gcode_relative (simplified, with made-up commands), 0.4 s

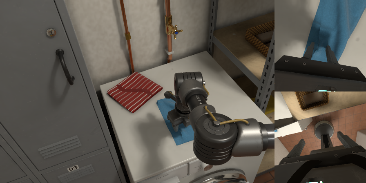R 386 13 370, 0 0 -100, 0 -100 0, 110. L 456 585 25, 18 2 -98, 10 -99 0, 39. Camera -150 863 918, 69 -14 -71, -32 -94 -13

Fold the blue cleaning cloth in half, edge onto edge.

T2 G91 G1 X0.0 Y0.3 Z0.7
